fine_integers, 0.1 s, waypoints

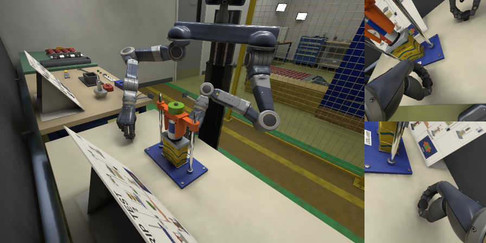R 472 -272 27, 0 1 -100, 94 35 0, 24, tips 15 26 124, 24 65 126, 6 65 125, -9 40 58, -21 40 52. L 362 -13 26, 0 0 -100, -99 14 0, 24, tips 15 -27 124, 24 -66 125, 7 -67 125, -9 -41 58, -21 -40 52. Base. Camera 1007 198 517, -80 -31 -51, -39 92 5
47157,-27191,2674,-17821,-25813,-67,2392,1507,2642,12404,2426,6526,12566,585,6542,12488,-943,4046,5799,-2101,3951,5249,36250,-1294,2602,-20555,23754,-41,2413,1529,-2744,12405,2421,-6635,12523,656,-6679,12547,-950,-4056,5783,-2136,-4041,5221,0,0,0

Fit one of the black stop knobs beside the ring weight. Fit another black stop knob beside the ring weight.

47150,-27185,2677,-17754,-25949,24,920,1699,4329,11911,2283,5622,12326,571,5817,12194,-951,4078,5771,-2060,3958,5213,36252,-1290,2611,-20559,23747,-91,982,1629,-4325,11992,2301,-5907,12321,631,-5900,12288,-965,-3999,5829,-2107,-4055,5187,10,-8,2
